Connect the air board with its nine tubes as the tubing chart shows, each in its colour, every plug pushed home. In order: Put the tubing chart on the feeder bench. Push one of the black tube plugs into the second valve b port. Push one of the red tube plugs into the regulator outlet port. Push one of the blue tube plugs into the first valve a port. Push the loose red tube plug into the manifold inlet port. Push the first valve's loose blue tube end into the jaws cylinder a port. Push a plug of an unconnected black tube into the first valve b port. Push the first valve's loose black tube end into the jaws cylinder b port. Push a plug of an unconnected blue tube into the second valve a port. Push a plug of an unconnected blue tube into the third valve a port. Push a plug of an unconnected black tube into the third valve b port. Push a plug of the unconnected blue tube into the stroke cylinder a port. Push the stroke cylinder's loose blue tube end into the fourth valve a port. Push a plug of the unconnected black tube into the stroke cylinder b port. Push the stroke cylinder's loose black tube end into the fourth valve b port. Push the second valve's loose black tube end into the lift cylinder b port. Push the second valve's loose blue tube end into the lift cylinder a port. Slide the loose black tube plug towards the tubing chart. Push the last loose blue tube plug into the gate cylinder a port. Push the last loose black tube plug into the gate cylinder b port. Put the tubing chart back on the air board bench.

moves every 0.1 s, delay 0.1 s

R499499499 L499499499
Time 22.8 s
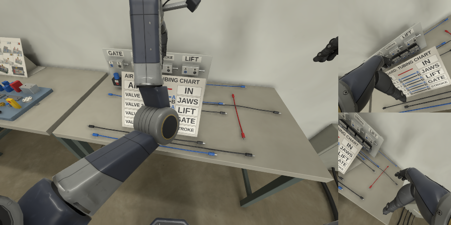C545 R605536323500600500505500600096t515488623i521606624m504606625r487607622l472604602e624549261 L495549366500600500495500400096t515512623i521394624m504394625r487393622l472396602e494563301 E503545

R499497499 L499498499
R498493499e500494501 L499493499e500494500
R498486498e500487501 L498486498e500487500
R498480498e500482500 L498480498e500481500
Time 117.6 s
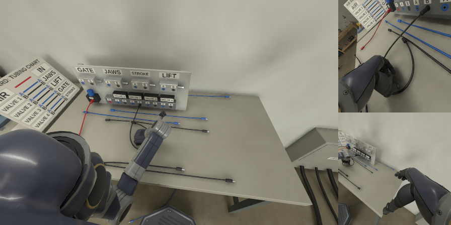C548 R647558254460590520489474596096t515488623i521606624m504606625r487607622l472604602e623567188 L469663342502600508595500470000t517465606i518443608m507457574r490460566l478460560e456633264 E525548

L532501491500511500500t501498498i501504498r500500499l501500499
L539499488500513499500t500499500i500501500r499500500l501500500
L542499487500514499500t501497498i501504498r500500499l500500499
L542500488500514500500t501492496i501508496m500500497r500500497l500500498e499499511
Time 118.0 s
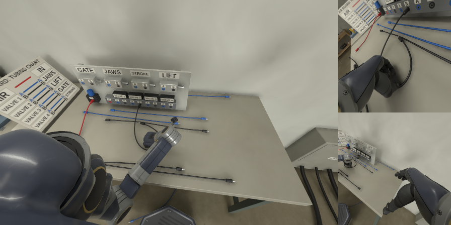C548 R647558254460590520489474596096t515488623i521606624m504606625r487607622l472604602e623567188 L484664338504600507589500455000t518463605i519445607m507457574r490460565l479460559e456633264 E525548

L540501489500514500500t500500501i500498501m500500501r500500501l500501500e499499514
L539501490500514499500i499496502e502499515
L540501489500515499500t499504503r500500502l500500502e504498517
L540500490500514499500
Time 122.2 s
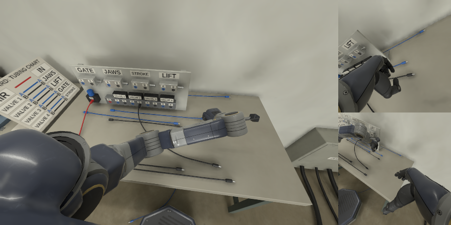C548 R638593252462592501490495599096t515488623i521606624m504606625r487607622l472604602e614583179 L554627347505599515515514402009t518470606i518436608m507457575r490460566l478461560e482610309 E525548

R487551495491501498500e486521496 L466471525506500502500
R486551497491501499500e487520498 L465471524506500502500
R486549498492501499500e488518499 L464471523506499502500
R488540498493501499500e489518502 L462471522506499502500
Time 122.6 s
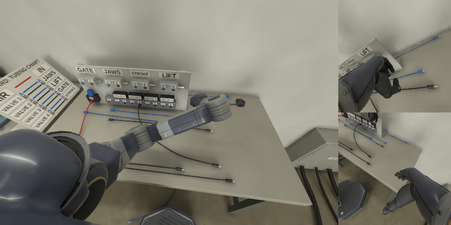C548 R633617250463592488491509599096t515488623i521606624m504606625r487607622l472604602e608593177 L539614359502597524515523404009t518470606i518436608m507457575r490460566l478461560e473608314 E525548

R490530498495500499500e491516504 L459471521506499502500
R494516499497500499500e495509503 L458472518506499502500
L458474515506499502500
L456476512506499502500
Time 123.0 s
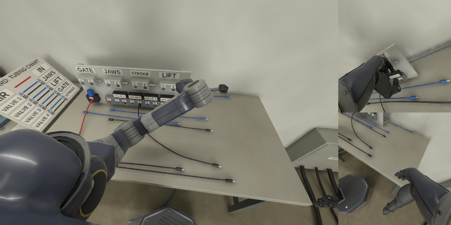C548 R629631249464591481492517598096t515488623i521606624m504606625r487607622l472604602e604599177 L521601369499595532515532407009t518470606i518436608m507457575r490460566l478461560e462606317 E525548

L453477509506500502500
L451479506506500502500
L451480504506499502500e468502492
L451481502506499502500e468502490
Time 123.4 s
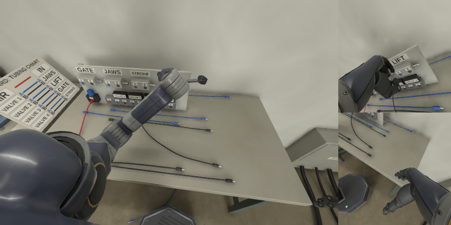C548 R629631249464591481492518598096t515488623i521606624m504606625r487607622l472604602e604599177 L504592373497592540514540409009t518470606i518436608m507457575r490460566l478461560e449607316 E525548

L451483500506499501500e470505486
L450485497506499501500
L450485495505500502500
L451485494505499502500
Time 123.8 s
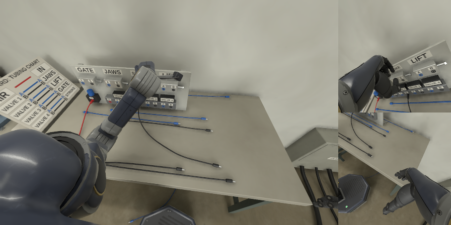C548 R629631249464591481492518598096t515488623i521606624m504606625r487607622l472604602e604599177 L479583374494587549515550414009t518470606i518436608m507457575r490460566l478461560e436609309 E525548

L453486495505499501500e478506478
L461488496505500501500e481504481
L471491497504500501500e488502486
L485495498
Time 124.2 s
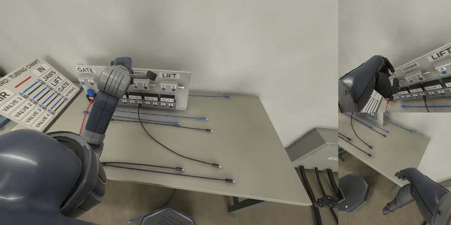C548 R629631250464591481492518598096t515488623i521606624m504606625r487607622l472604602e604599178 L459577373491583556514556418009t518470606i518436608m507457575r490460566l478461560e426612300 E525548

L495498499
hold
hold
hold
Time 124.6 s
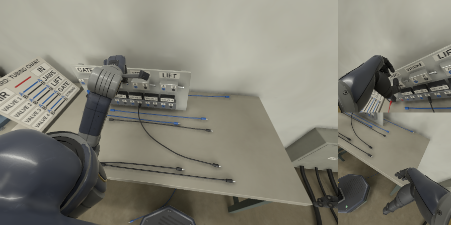C548 R629631250464591481492518598096t515488623i521606624m504606625r487607622l472604602e604599178 L455575372491582557513558419009t518470606i518436608m507457575r490460566l478461560e425612298 E525548

hold
E491501
E468504
E435507
E406510
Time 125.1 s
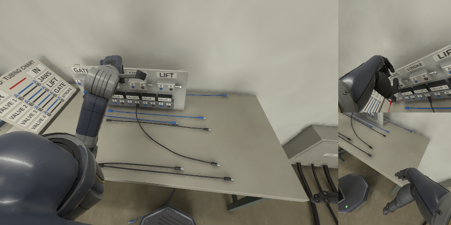C549 R628630255465591479488518598096t515488623i521606624m504606625r487607622l472604602e606599182 L449575370489582556517558420009t518470606i518436608m507457575r490460566l478461560e422612295 E522548

E391512
E395511
E418509
hold
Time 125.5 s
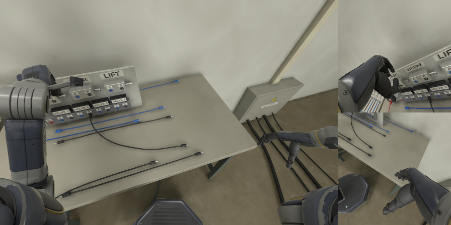C551 R605629306477591467448518584096t515488623i521606624m504606625r487607622l472604602e616598231 L394574336466582546549558435009t518470606i518436608m507457575r490460566l478461560e401611256 E498551

hold
hold
hold
hold
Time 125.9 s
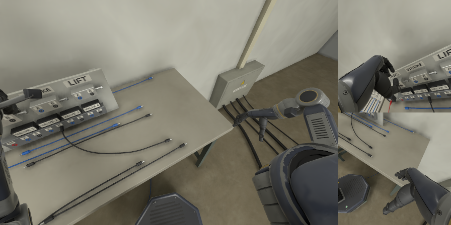C552 R591629322483591463435518574096t515488623i521606624m504606625r487607622l472604602e614597250 L378574317459582540559558443009t518470606i518436608m507457575r490460566l478461560e397611239 E488552

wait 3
Ri499500500m500490500r500497501
Ri497500500m500466493r500476499l501488505
Ri495500500m501445471r501442481l505457504
Ri495500500m502450457r502439455l507437481
